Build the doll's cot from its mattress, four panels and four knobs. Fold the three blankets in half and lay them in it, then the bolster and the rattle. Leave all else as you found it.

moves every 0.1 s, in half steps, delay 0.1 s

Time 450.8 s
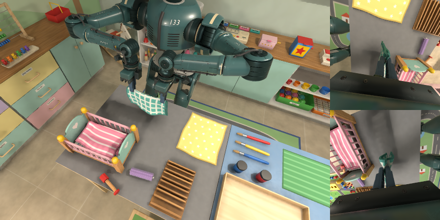C554 R461655393495599488541513590006e401604439 L498656375494599488459487410006e573589360

R439470500495498504500e468476543 L446472502492496503500
R438474498495498504500e470486542 L443472500
R437476496495498504500e472494541 L442474498494498502500
R437478494495498504500e474496541 L441478495494498502500
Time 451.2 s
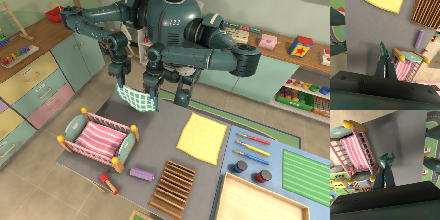C554 R448649393493598484539517590006e394600447 L486650376493599484461483409006e561584359

R435480495495498504500e476492542 L441480495494498502500
R434484493495498504500 L439482495494498500500
R434486493495498504500 L439486493494498500500
R432488491 L438490491494498502500
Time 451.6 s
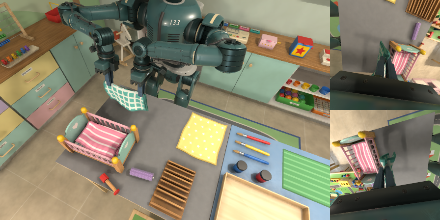C554 R436645391492598480537521590006e389599456 L473645375492598480463479410006e549582360

R438492491497500503500 L442492492494498502500
R460496495497500503500 L465496495
R482500498
R496500499
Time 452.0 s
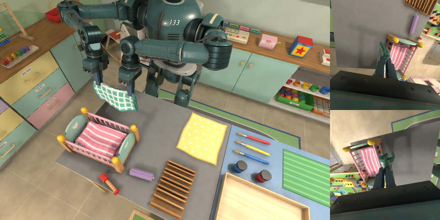C554 R426644390491597478537524590006e386599462 L463644374491597478464476410006e539581362

hold
hold
hold
hold
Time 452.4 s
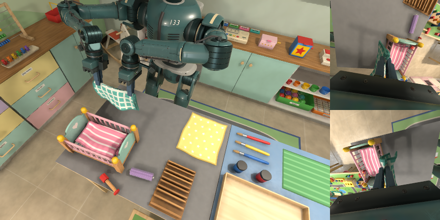C554 R426644390491597478537524590006e386599462 L463644374491597478464476410006e539581362

hold
hold
hold
hold
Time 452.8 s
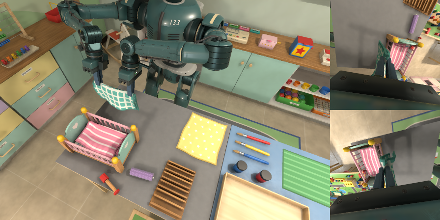C554 R426644390491597478537524590006e386599462 L463644374491597478464476410006e539581362

hold
hold
hold
hold
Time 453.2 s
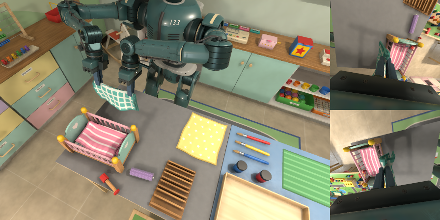C554 R426644390491597478537524590006e386599462 L463644374491597478464476410006e539581362

hold
hold
hold
hold
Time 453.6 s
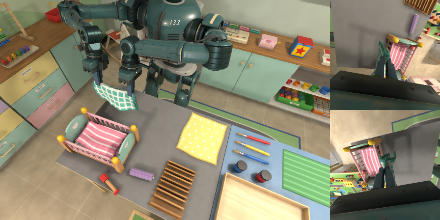C554 R426644390491597478537524590006e386599462 L463644374491597478464476410006e539581362

hold
hold
hold
hold
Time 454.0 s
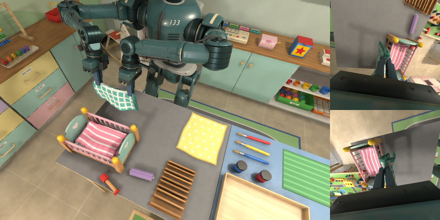C554 R426644390491597478537524590006e386599462 L463644374491597478464476410006e539581362

hold
hold
hold
hold
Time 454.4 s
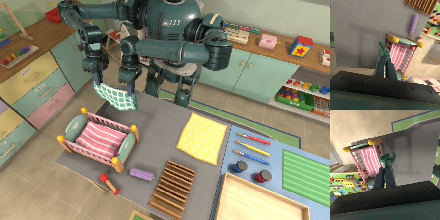C554 R426644390491597478537524590006e386599462 L463644374491597478464476410006e539581362

R495500497 L499500496
R485498480498498501500 L490498478497500499500
R475496462496498501500 L480498460496498499500
R469498451497498503500 L475498451496498501500
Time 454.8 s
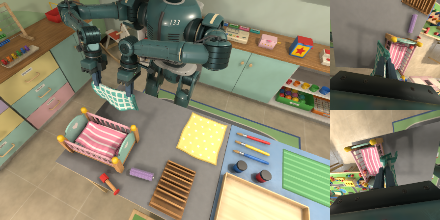C554 R424643387491597477536525590006e387600461 L462643371491597477464475410006e539581362

R469498451497498503500 L474498450496498501500
R471498451497500503500 L476498449494498502500
R471498451495500504500 L476500449494498500500
R470498449495500504500 L476500449494498500500
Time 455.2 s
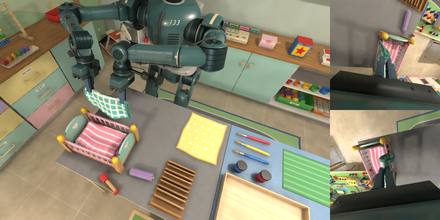C554 R418643377490596475535527590006e389600457 L456643361489596474466472410006e536583362

R472500448494500502500e513496477 L478500448
R474502448494500502500 L480502448494500502500
R474502448495500504500 L481504445494500502500
R474504448495500504500 L481506445494500500500
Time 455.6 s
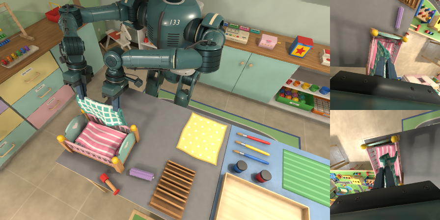C554 R413642366490595472534530589006e391600452 L451643351488595472466469411006e532585363

R474506448495500504500 L481506445494500500500
R474506450495500504500 L482506447494500500500
R476506449495500504500 L484508446494500502500
R476508449495500504500 L484510446494500502500
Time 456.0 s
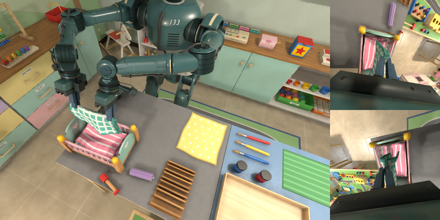C554 R409643355489594469534533588006e396601445 L447644340488594469466466412006e529587363

R476512449495502504500 L484512446
R476520453 L483520451496498499500
R477528457497500503500 L486528454
R480536460 L488536458496500499500
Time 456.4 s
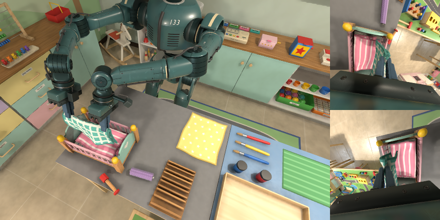C554 R405646345488593467534536587006e402603438 L443647330487593467467464413006e524591364

R481540464 L491540461
R483544468 L492544465
R484546472 L492546469
R484550478 L493550473
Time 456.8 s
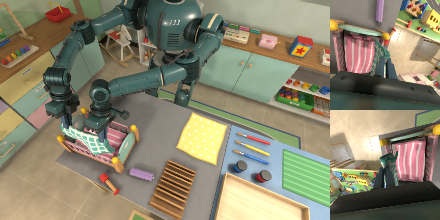C554 R402655337488593466533536587006e408607432 L440655322486593466466463413006e519598366

R485548482 L497548478
R490532489 L499532485
hold
hold
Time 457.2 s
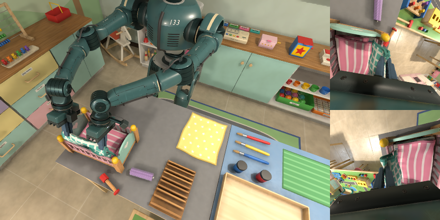C554 R401663334488593466533537587006e414611428 L439663319486593466466463413006e515604368

hold
hold
hold
hold
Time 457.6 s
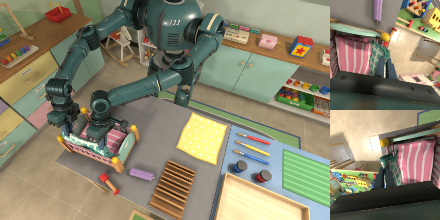C554 R401663334488593465533537587006e414611427 L439663319486593466466463413006e515604368

hold
hold
hold
hold
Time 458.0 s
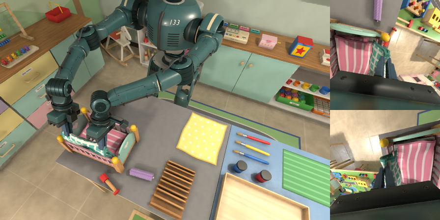C554 R401662334487593465533537587006e414611427 L439663319486593466466463413006e515604368

hold
R498516507503502501500 L508514504502498499500
R501530515506502500500 L510528511506498498500
R503534522508500497500e487510513 L512534517507500496500
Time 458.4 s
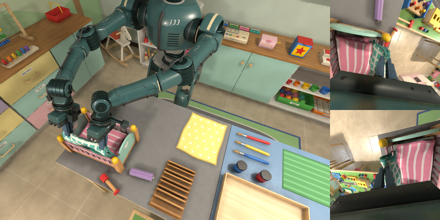C554 R401664334488593467534536587006e414612428 L439665320486593467467464413006e515604367

R503530527508500497500e482504515 L511530521507500496500
R504526530506500500500 L513528525507500496500
R506524532508500499500 L516526528507498496500
R506524532508500497500 L516524528505498496500
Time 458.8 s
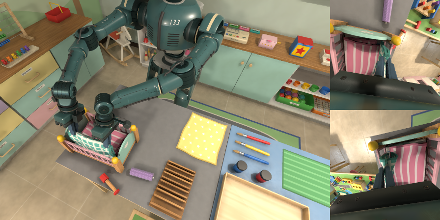C554 R403670340489595471534531589006e411614430 L441671325488595472466470411006e516606366

R508526531508502497500 L515524526505500496500
R506528532508502497500 L515526525507500496500
R506526530508500499500 L515526525507500496500
R506528530508500499500 L515528526507500496500
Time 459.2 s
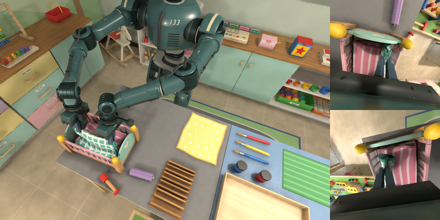C554 R406675346492597476535525590006e407616433 L443676331490597476465474410006e519608365

R506528530508500497500 L515528526507498496500e508502497
R506528530508500497500 L515528526507498496500
R506528530508500499500 L513526525507500496500
R506528530508500499500 L515528526507500496500
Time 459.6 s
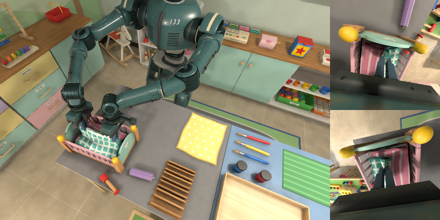C554 R408681352493598481535520592006e404618436 L446681337492598481465479409006e520609364

R506528530508502497500 L515528526507500496500
R508528529508502497500 L515528526507500496500
R506528530508500499500 L515528526509500495500
R506526532508500499500 L515526526507500496500
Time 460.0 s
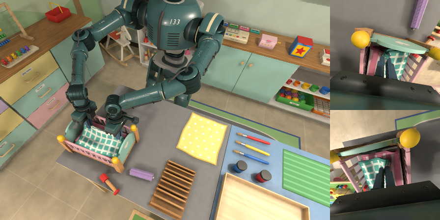C554 R410686358495599486536515592006e403620438 L448686343494599486464485408006e522611364

R506526530508500497500 L513524525507500496500
R502516518 L510516516
L506508506
R497502503
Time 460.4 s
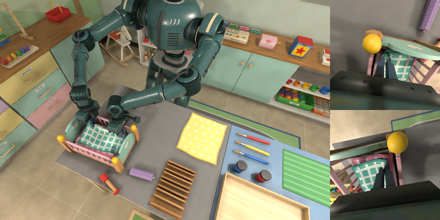C554 R412690362497599490535511593006e401623441 L449690347496599490464489407006e522613364

hold
R496502501503502501505 L503502497500498500505
hold
R496500501501500502515 L503500497499500498513
R500498500
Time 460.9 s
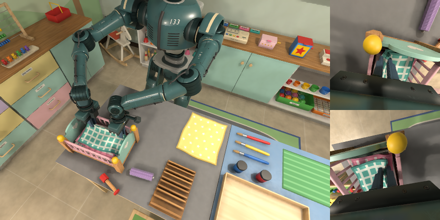C554 R411690362496599491536510593011e401623440 L450690347496599490465489407012e523613363

R499498498 L500498500
hold
hold
hold
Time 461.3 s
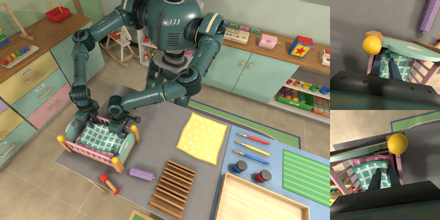C554 R411690362496599490536510593023e401622440 L450690347496599490464489407022e523613363

R501480502 L501480502
R501460504500500500503 L501460504500500500504
R501448504 L501450504
R504452505e489470506 L502450506502500499504
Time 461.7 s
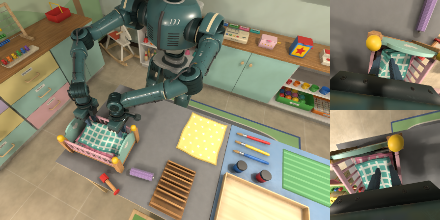C554 R411684363496599490536511593026e400620441 L450685347496599490464489407026e524610363

R504454505 L502452506
R503452508502500499507 L502452506500500500504
R504452511 L504452511
R503454516500500500506 L504454518500500500506
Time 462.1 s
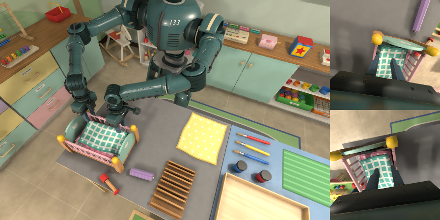C554 R412674364496599491536510593033e398615442 L451674349496599490464489407032e525605362

R505458520 L505456520
R505460520 L505462520
R504476513 L503476514
R502492506 L502492506
